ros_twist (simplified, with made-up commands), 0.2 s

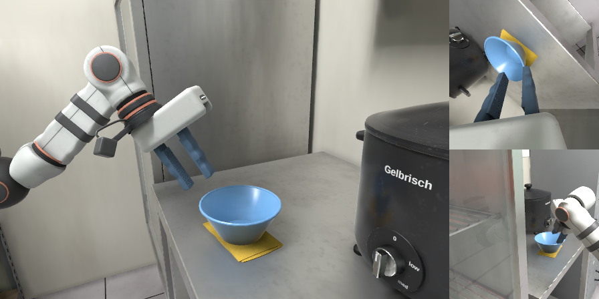R 440 -288 90, 43 -33 -84, -67 51 -54, 34. Camera 338 -720 286, 34 88 -31, 93 -38 -4

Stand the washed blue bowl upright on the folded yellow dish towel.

twist: {linear: {x: 0.017, y: -0.012, z: 0.143}, angular: {x: -0.29, y: -0.36, z: 0.00}}
gripper: {position: 0.034}
